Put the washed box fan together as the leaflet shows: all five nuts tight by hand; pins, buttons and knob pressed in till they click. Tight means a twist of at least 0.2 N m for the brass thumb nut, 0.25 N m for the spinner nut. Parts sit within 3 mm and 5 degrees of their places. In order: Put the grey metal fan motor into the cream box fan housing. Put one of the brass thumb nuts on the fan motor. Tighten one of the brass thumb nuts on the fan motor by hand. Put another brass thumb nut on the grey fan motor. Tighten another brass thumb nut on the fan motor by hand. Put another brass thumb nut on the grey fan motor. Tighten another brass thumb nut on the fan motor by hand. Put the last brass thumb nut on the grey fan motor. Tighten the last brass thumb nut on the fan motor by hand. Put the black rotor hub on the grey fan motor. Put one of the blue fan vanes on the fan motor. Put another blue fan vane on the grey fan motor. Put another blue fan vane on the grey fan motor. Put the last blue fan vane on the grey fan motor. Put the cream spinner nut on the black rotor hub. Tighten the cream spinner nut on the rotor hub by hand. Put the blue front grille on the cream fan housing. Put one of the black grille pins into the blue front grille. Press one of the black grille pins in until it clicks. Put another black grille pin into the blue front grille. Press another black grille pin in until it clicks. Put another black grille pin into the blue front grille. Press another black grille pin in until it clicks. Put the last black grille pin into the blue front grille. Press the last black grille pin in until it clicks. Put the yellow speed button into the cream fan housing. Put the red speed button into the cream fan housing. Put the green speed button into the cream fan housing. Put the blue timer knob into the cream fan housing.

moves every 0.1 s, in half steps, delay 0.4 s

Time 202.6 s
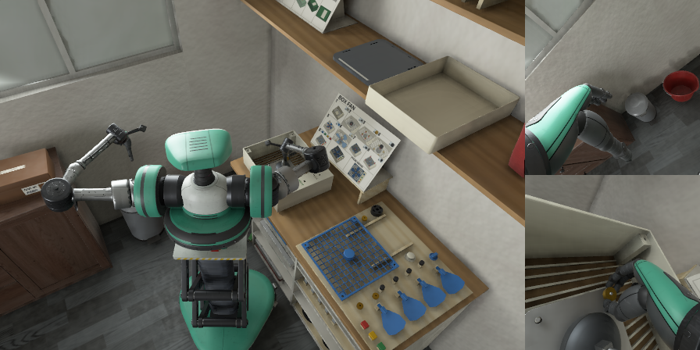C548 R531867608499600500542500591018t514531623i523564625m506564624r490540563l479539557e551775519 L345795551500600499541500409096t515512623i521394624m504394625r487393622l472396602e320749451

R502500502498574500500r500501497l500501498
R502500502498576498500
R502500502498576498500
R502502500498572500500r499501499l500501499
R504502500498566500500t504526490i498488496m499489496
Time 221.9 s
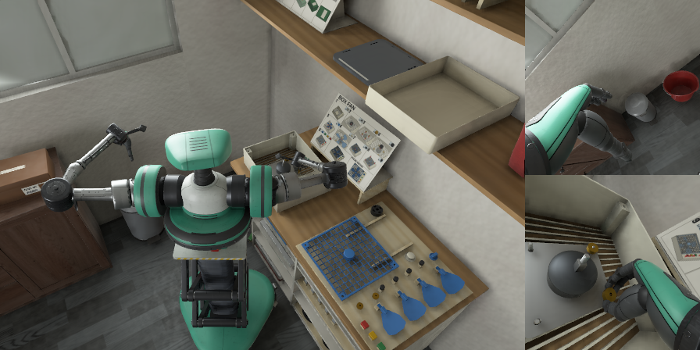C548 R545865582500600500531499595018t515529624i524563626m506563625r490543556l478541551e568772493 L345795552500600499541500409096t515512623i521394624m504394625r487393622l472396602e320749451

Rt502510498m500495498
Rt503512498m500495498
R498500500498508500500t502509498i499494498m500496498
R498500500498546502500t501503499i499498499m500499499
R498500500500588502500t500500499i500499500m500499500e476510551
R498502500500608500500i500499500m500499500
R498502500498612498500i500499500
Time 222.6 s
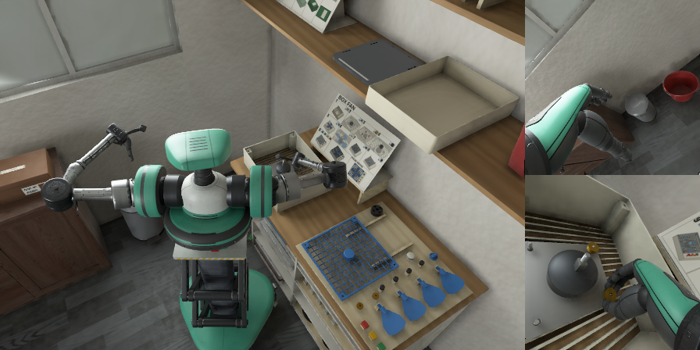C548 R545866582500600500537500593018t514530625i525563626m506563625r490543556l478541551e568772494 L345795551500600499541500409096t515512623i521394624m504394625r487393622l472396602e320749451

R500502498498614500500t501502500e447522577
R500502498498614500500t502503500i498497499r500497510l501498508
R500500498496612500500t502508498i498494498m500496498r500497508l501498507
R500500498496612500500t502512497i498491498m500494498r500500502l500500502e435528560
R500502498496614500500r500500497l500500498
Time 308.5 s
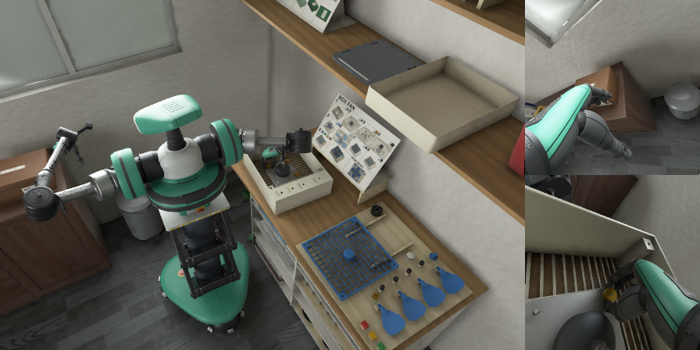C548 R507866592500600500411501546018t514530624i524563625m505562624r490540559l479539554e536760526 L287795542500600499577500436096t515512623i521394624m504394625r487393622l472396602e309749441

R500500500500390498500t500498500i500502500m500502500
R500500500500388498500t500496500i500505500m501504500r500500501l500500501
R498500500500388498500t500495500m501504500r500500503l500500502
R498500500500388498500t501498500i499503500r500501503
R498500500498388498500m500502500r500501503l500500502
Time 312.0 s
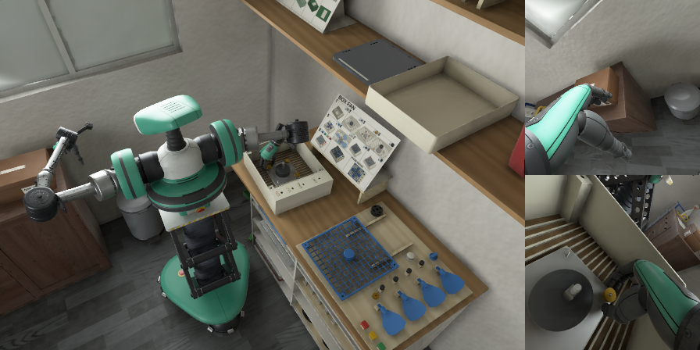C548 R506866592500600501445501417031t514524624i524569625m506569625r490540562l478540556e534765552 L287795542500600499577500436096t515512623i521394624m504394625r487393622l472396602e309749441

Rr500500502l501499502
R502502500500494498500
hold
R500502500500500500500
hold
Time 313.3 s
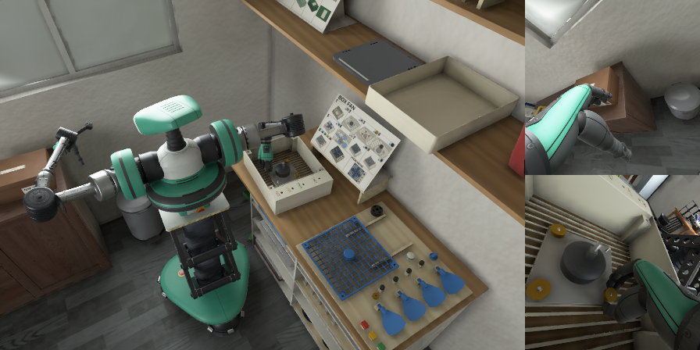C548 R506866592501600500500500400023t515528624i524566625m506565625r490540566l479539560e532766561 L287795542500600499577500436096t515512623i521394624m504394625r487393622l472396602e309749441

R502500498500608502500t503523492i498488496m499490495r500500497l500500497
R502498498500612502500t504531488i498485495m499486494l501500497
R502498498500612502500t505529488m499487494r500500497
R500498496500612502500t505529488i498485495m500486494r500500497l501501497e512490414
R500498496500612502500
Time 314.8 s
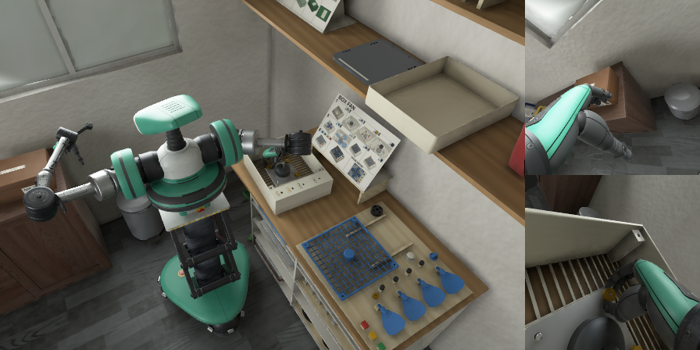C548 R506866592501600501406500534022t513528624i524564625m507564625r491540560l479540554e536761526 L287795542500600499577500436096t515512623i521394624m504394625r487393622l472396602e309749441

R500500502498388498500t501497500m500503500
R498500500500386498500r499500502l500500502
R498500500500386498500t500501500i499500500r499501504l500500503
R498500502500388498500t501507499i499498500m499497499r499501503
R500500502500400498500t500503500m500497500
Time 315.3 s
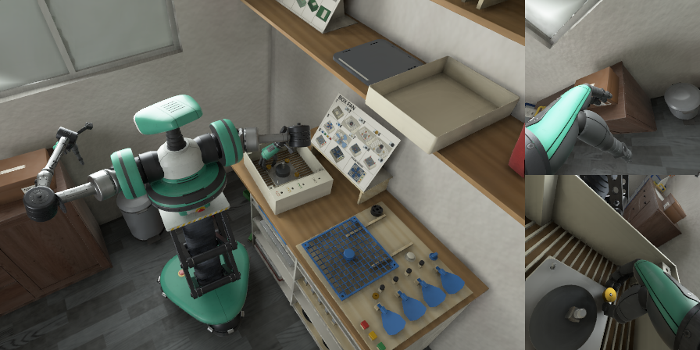C548 R507866592500600501416501446031t514524624i524569625m507570625r491540562l479539556e535765548 L287795542500600499577500436096t515512623i521394624m504394625r487393622l472396602e309749441

R498500500500440498500t500504500i500496500m500496500r500500501
Ri500496500m500496500
R500502500t500503500i500496500m500495500
R500502500500512498500t500503500i500501500m500501500
R500500500500552500500t501507499i500496499m500497499r500500499e506504485
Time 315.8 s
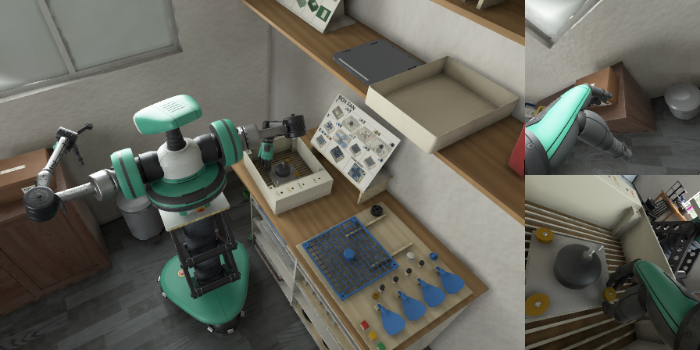C548 R506865592500600501498501400024t515527624i523567625m507567625r490540566l478540559e532766560 L286795542500600499577500436096t515512623i521394624m504394625r487393622l472396602e309749441

R502500500500592502500t502518494i499491497m499492496r500500497l501500498
R502500498500610502500t504527489i498484495m499486494
R502498496498612502500t505527489i497484495r500500497l501500497e515494440
R502498496500612502500t505528489i497483495m500488496r500500497
R500498496500612502500t506528489r500500497l500500498
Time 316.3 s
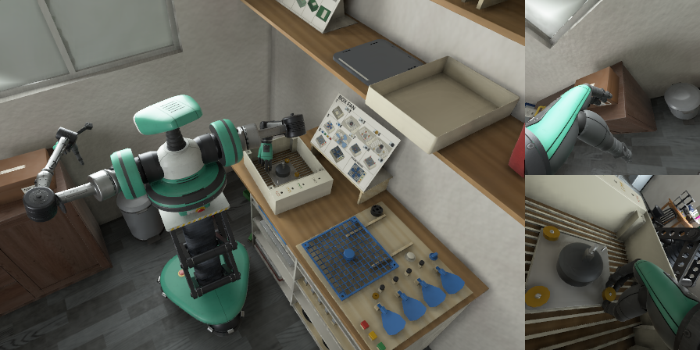C548 R506866593501600501464501407018t514531624i524565625m506564624r490540565l479539559e533766557 L286795542500600499577499436096t515512623i521394624m504394625r487393622l472396602e309749441

R500498496500612502500m500488495r500500497l500500498
R500498496500614502500t507527489i498486495m499489495l500501498
R498498496500614502500t507524491i498487495m499491496r500501497l500501498
R498498496500602502500t505516495i498491497m500494498r500500498
R498498496502560502500t501505499i499498500m501498500r500500501l500499501
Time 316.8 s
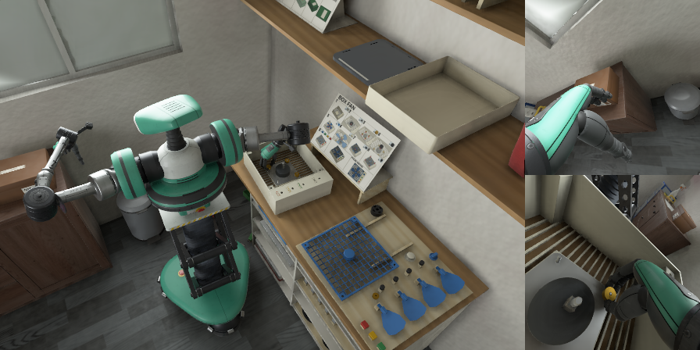C548 R507866592501600500404501473016t513531624i524563625m506562625r490540561l479540555e536763539 L287795542500600499577500436096t515512623i521394624m504394625r487393622l472396602e309749441

R496498497502508502500t499500500i500501500m501501500l500499501
R496498498500450500500t500499500i500501500m500501500
R498500498500408498500t501499500i500502500m500502500
R500500500500390498500t501499500i500503500m500502500
R502500502500388500500t500496500i500505500m500505500r500500501l501500502
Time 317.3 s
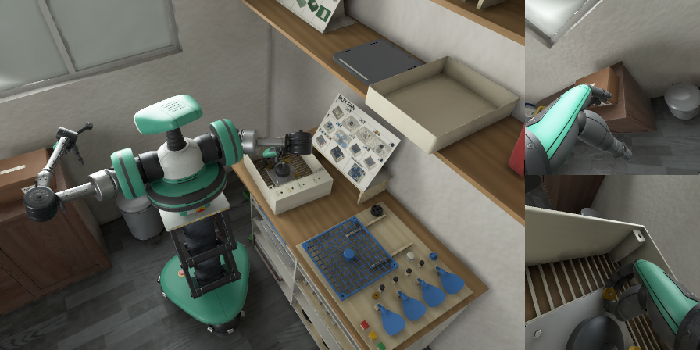C548 R507866592501600501412500548018t512530624i524564626m506563625r490540559l478540554e535759525 L287795542500600499577500436096t515512623i521394624m504394625r487393622l472396602e309749441

R500500502498388500500t501495500m500505500r500500502l501499502
R498500502500388498500t502497500m500503500l501499503
R498500502500386496500r500500502
R500500500500386498500t501503500i500499500r500500505l500500503
R498500500498388498500t501507499i499496499m500497499r500500503
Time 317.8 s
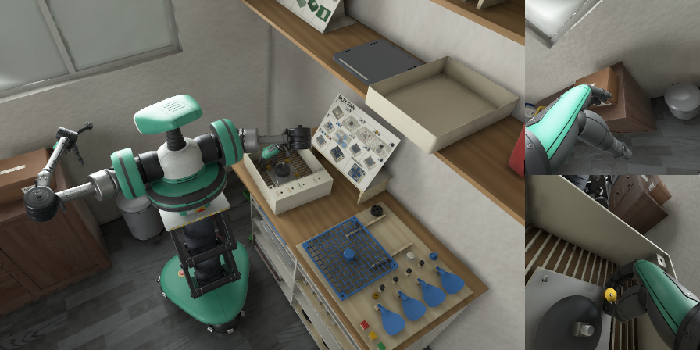C548 R507866592500600501411500455030t513524624i524569626m506569625r490540561l479539555e536764544 L287795542500600499577500436096t515512623i521394624m504394625r487393622l472396602e309749441

R500500502500400496500t500503500i500496500m500497500r500500502
R498500502500440498500t500504500i500495500m500495500
R498500500t500503500i500496500r500500501
Rt500504500i500499500m499500500
R500500500500512500500t500505499i499496499m500497499
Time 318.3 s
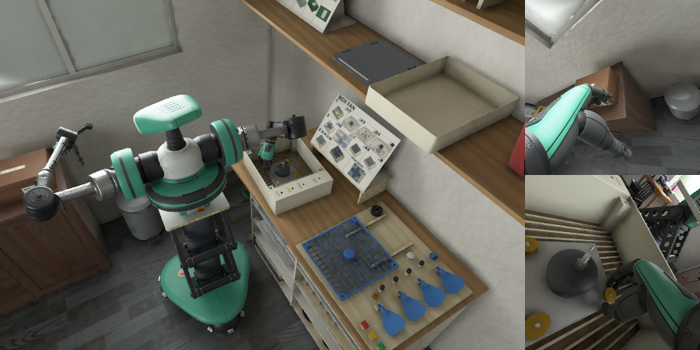C548 R507866592500600501490501400024t515528624i524567625m506567625r490540565l479539559e532766560 L286795542500600499577500436096t515512623i521394624m504394625r487393622l472396602e309749441

R500500500500552500500t501516495i499491497m500492497r500501498l500501498e509504479
R502500498500592500500t503526489i498485495m500486494r500500497l501500497
R500500498500608502500t504528488i497485495m499486494r500500497l501500497
R500498498500610502500t504528488i497484495m499486494r500500497l501500498
R500498498500612502500r500500497l500500498
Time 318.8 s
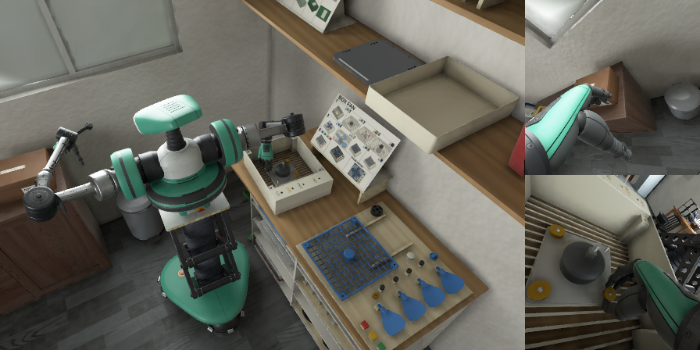C548 R506866592500600501491501400020t515530624i524565625m506565625r490540566l479539559e532766559 L287795542500600499577500436096t515512623i521394624m504394625r487393622l472396602e309749441

R500498498500612502500r500500497l500500498e512492414
R498498498500612502500m500487495r500500497l500500498
R498498498502612502500t505527489i497486495m500488495r500500497l500501498
R498498498502610502500t505526490l500501498
R496498498500600502500t503518494i498491497m500492497
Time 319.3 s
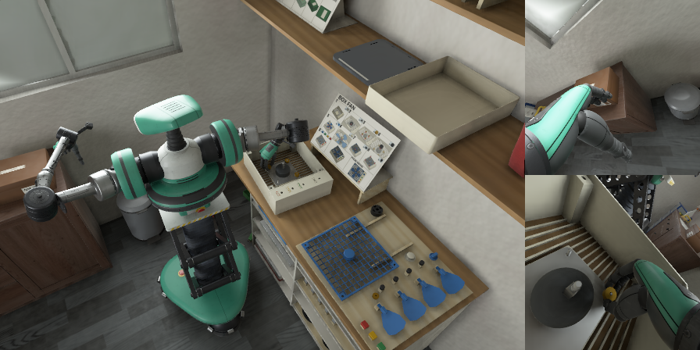C548 R507866592501600500411501454016t514532624i525563625m506563624r491540561l479539555e536764543 L287794542500600499577500436096t515512623i521394624m504394625r487393622l472396602e309749441

R496498498500558502500t501505498i499497499m500498499r500500501l500499501
Rt500499500i500501500m500501500
Ri500502500m500501500
Rt501499500i500502500m500502500
Rt501499500i500503500m500502500
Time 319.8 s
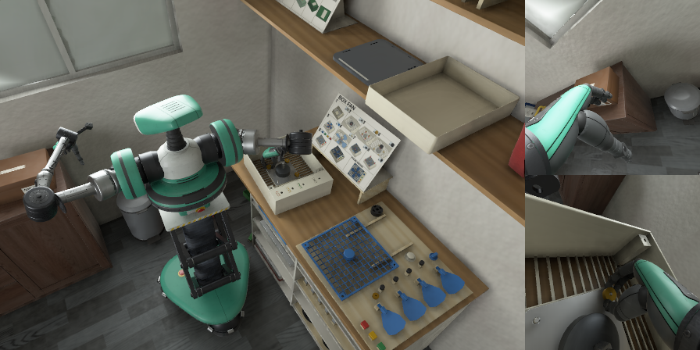C548 R507866592500600500411500547017t514531624i525563625m506563625r491540558l479540552e535760524 L287795542500600499577500436096t515512623i521394624m504394625r487393622l472396602e309749441

Rt501496500i500505500m500505500r500500502l500500501
Rt502496500i499504500r500500503l500500503
Rr500500504l500500503
R502500498t501499500r499501503l501499503
R504500498500492498500r499501503l500500502
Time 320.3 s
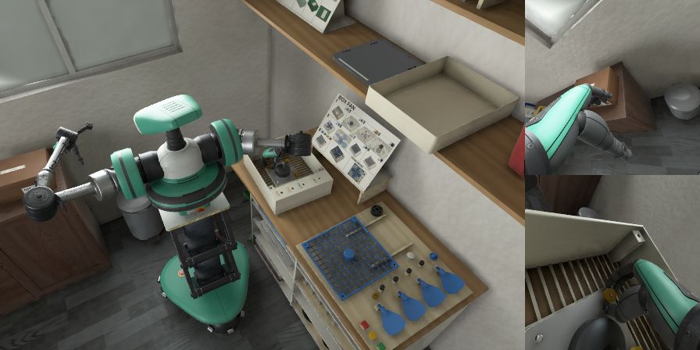C548 R506866592500600500412500548028t514525624i525568625m506568625r491540560l478539554e535760524 L287795542500600499577500436096t515512623i521394624m504394625r487393622l472396602e309749441

R502498498500452498500r500500502l500500502
R502500500500410500500r500500502
R502500504500390500500l501500502
R502500504500386498500
R500500504500386498500
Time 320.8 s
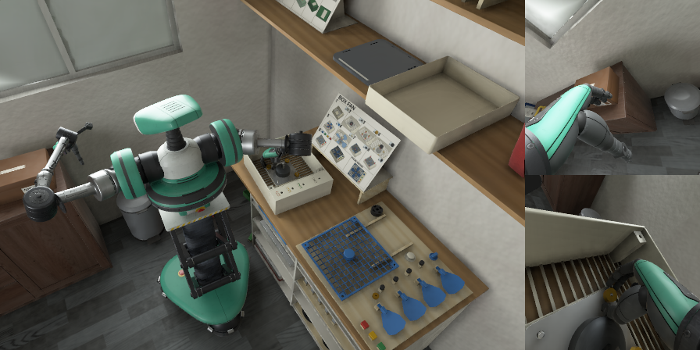C548 R506866591501600500406501535030t515524624i524569625m506570625r490540565l478539558e536761526 L286795542500600499577500436096t515512623i521394624m504394625r487393622l472396602e309749441

R500500502500388498500
R498500500498388498500
R498500500498386498500t500502500i500498500m500498500
R498500502500386498500t500504500l500500499
R498500502500398498500t501511498i499495499m500495499r500500497l500500498
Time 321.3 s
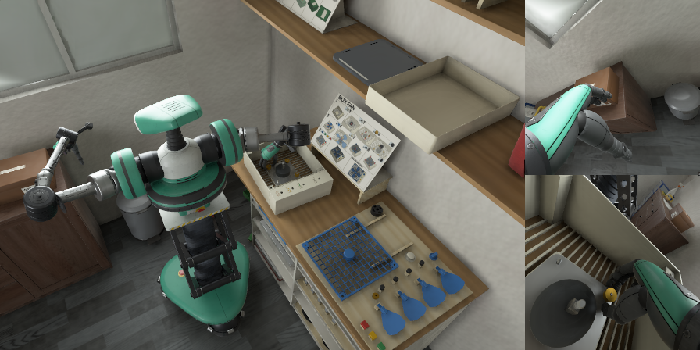C548 R507866592500600501422501438031t515524624i524569625m506570625r490540566l479539560e535765548 L287795542500600499577500436096t515512623i521394624m504394625r487393622l472396602e309749441

R498500500500438498500t500503500i500496500m500496500r500499500l500501500
Rt499497501i500496501m500496501r500500501l500500501
R500500498500500498500i500502501m500497501
R500500500500514498500t500502500i500499500m500499500
R502500500498552500500t501515496i499493497m500495497r500500498l500500498e508500481
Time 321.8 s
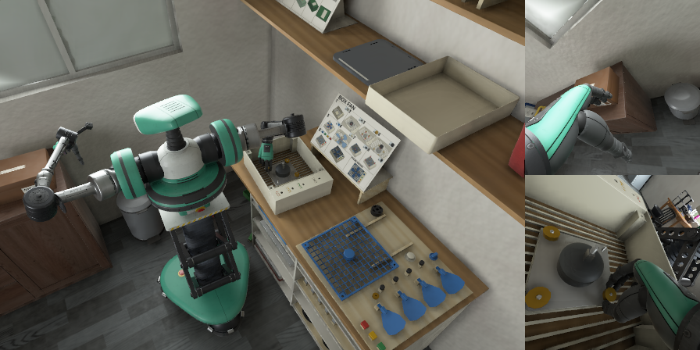C548 R506866592500600501500501400022t516528624i524565625m506565625r490540565l479539559e532766560 L286795542500600499577500436096t515512623i521394624m504394625r487393622l472396602e309749441

R502500500500590502500t502526491i498487495m500490494r500500497l501500497
R502498500500608502500t503527490i498487495m499488494r500500497
R502496498500612502500t504528489i498487496m499487494r500500497l501501497e515492438
R502496498500612502500r500500497
R500496498500612502500r500500497l500500498
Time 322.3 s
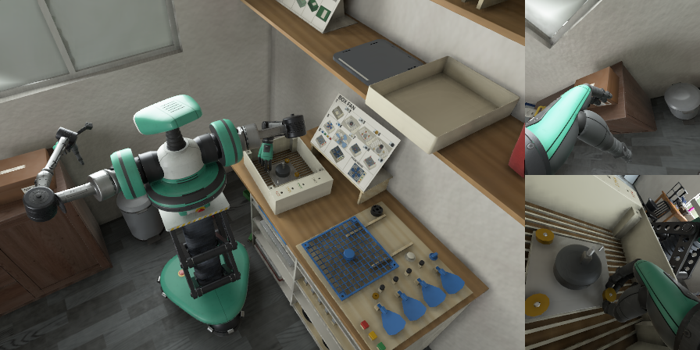C548 R507866592501600500465501406019t514529624i523563625m506563624r490540564l479539558e533766557 L286795542500600499577499436096t515512623i521394624m504394625r487393622l472396602e309749441

R500496498500612502500r500500497l500500498e507490408
R500498496502612502500
R500498496502612502500m500486494r500501497l500501498
R500496496500602502500t503519494i499491497m500490496r500501499
R500496498500560502500t501505499i500497499m500497499r500500501l500500501
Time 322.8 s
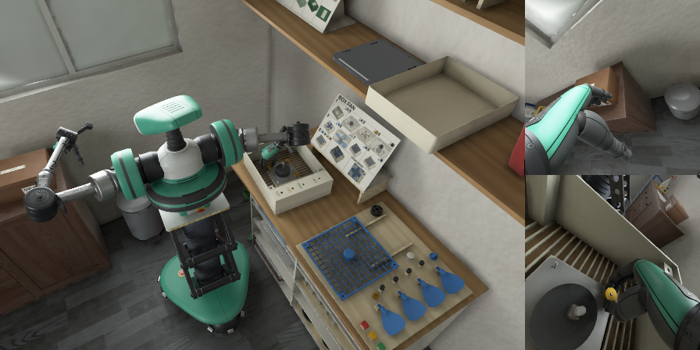C548 R507866592501600500402501483017t514530624i523563625m506564624r490540560l479539554e536763538 L286795542500600499577500436096t515512623i521394624m504394625r487393622l472396602e309749441

R500498498502508500500t500499500i500501500m499500500
R500498498502450498500t501499500i499501500m500501500
R500498500500408498500t501498500i499502500m500501500
R502500502500390500500t500498500i500502500m500502499
R500500504500386500500t499497500i500504500m500503499
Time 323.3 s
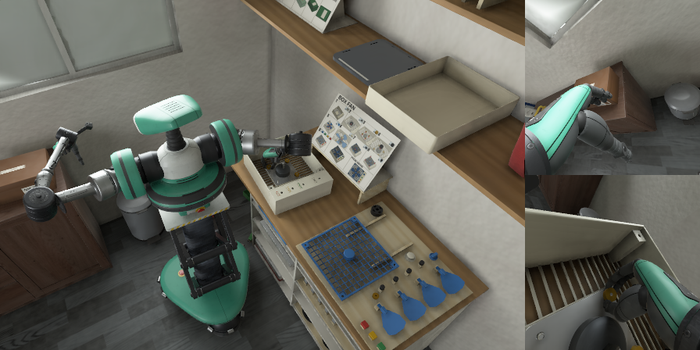C548 R507866591500600500409500542021t514529624i524564625m506565625r490540559l478540554e535760524 L286795542500600499577500436096t515512623i521394624m504394625r487393622l472396602e309749441

R500500502500388498500i500503500m500503500
R500500502500388498500t500498500r500500501l500499501
R498500502500388498500i500501500m500500501r500500502l500500502
R498500502500386496500t501501500i500499500m500498500r500500507l501499505
R498500500498386496500t501504500i500498500m500499500r500500505
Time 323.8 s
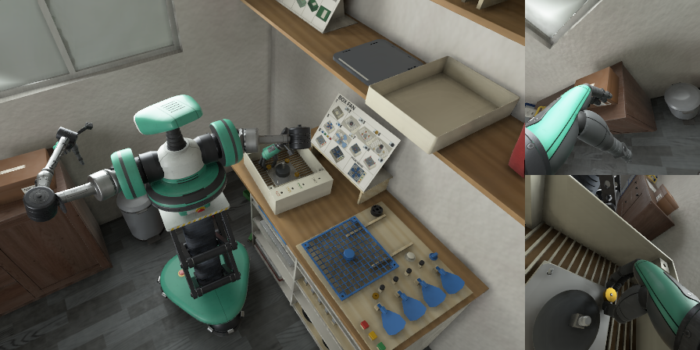C548 R507866592500600501411501455028t514526624i523568625m506569624r490540559l478540554e536765543 L287795542500600499577500436096t515512623i521394624m504394625r487393622l472396602e309749441

R498500500498398498500t501501500m500498500r500500504
R498500500500440498500t500503500i500496500m500496500
R498500500500480498500t500503500i500496500m500495500
Ri500495500m500495500
R500500500500512500500t500501500i500499500m500499500
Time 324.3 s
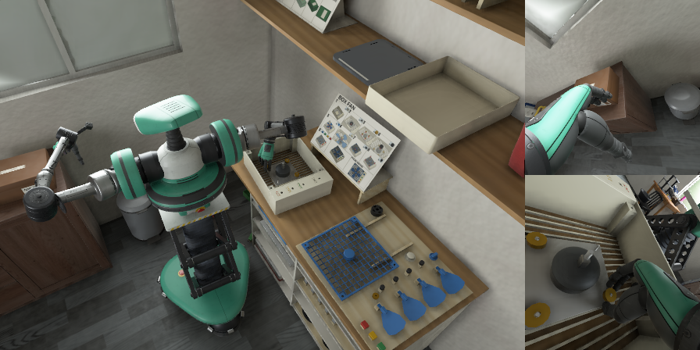C548 R507866592500600500491500400025t515527624i523567625m506568625r491540566l479539559e532766560 L286795542500600499577500436096t515512623i521394624m504394625r487393622l472396602e309749441

R502500500500552500500t501513497i499493498m500495498r499501498l500501499
R502500500500592500500t502524492i498488496m500490495r500500497l500500498e512496464
R502500498500610502500t504529489i498485495m500487494r500500497l501500497
R502500498500612502500t505527489r500500497l501500497e516496434
R502498496500612502500t505529488i498484494m499486494r500500497
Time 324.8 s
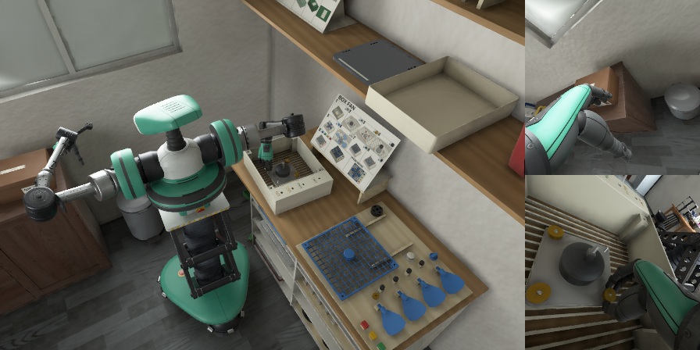C548 R507866592501600500474501403019t514530624i524564625m506563625r490540565l479539559e532766559 L286795542500600499577500436096t515512623i521394624m504394625r487393622l472396602e309749441

R502498496500612502500r500500497l500500498
R502498496500612502500t506528488r500500497l500500498
R500498496500614502500t507527490i497485495m500487495l500500498
R499498494502614502500t507526490r500501497l500501498
R499498494502602502500t505518494i498490497m500491497r500500499
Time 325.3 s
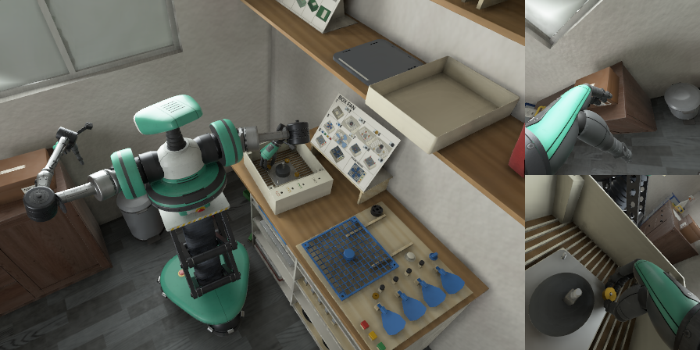C548 R507866592501600500404501472016t513531624i524563625m506563625r490540560l479539554e536764543 L287795542500600499577500436096t515512623i521394624m504394625r487393622l472396602e309749441

R499498494500560502500t501506499i500497499m499497499r500500501l500500501
R500498496500508500500t499500500i501500500m499500500
R500500498500450500500t500499500i500501500m500501499
R500500498500408500500t500499499i500501499m500501499
R500500500500390498500t500498499i500502499m500502499
